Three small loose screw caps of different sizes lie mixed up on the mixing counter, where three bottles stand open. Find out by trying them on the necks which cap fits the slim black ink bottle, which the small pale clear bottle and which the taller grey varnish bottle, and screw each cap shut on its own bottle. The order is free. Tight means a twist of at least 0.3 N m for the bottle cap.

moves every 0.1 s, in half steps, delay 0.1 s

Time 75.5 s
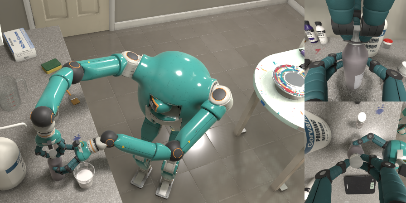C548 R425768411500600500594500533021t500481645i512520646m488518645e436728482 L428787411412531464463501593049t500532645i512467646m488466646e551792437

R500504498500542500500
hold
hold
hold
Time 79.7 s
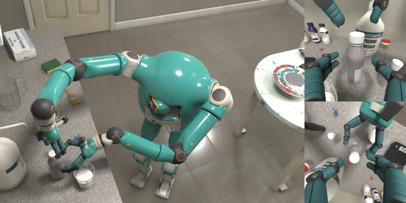C548 R428759412500600499577499437055t500463645i512536646m488535647e439723483 L435782413412531464463501593080t500549645i512453647m488452647e555794434

R552474522 L548468521
R537484516 L534480513
R520492509 L517488506
hold
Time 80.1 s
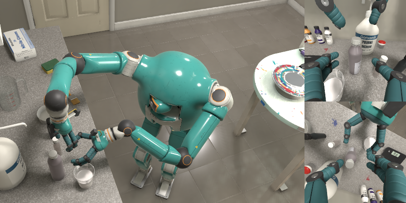C548 R438753417500600499577500437055t500463645i512536646m488535647e438719487 L446775418412531464463501593080t500549645i512453647m488452647e561796431

hold
L500500500
R500500500
hold
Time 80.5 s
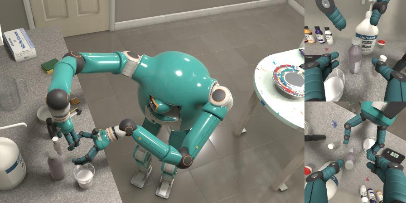C548 R439752417500600499577500436055t500463645i512536646m488535647e437719487 L446774418412531464463501593080t500549645i512453647m488452647e561796431

hold
hold
hold
hold
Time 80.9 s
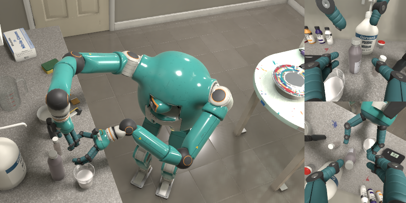C548 R439752417500600500577499436055t500463645i512536646m488535647e437719487 L446774418412531464463501593080t500549645i512453647m488452647e561796430

hold
hold
hold
hold
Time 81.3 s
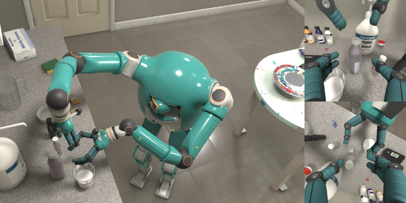C548 R439752417500600500577500436055t500463645i512536646m488535647e437719487 L446774418412531464463501593080t500549645i512453647m488452647e561796430

done
